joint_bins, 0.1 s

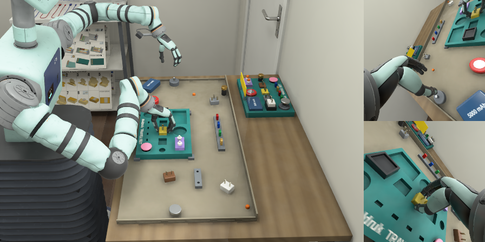R joints 59 19 -57 110 64 -131 121, 460 17 845, 1 -3 -100, 100 2 1, 23, tips 13 20 104, 18 56 105, 4 56 105. L joints 26 86 -11 113 106 -68 20, 481 347 945, 0 0 -100, -86 51 0, 49, tips 13 -8 105, 18 -70 106, 4 -70 106. Torso joints 205. Base. Camera 514 -1069 1670, 1 81 -59, 100 -2 -1

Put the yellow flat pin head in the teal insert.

128 127 127 128 127 128 128 66 128 123 129 128 131 129 128 130 129 123 125 126 125 117 134 132 178 128 129 128 128 127 128 128 127 128 128 128 128 128
